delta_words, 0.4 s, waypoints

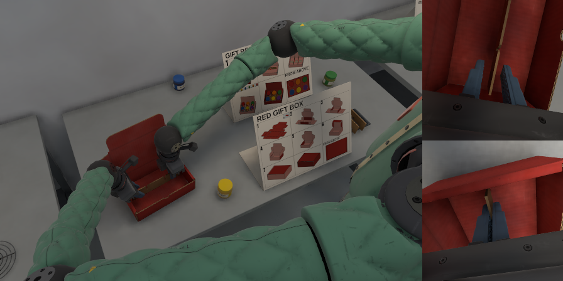R -107 1030 625, 0 100 0, 57 0 -82, 2. L -218 1022 550, 35 91 24, 57 0 -82, 26. Base. Camera 1076, 3 80 61, 100 -4 0

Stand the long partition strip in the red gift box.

R down 4 near 1 close 2 L right 4 down 11 away 2 tipaway 0 B500500500
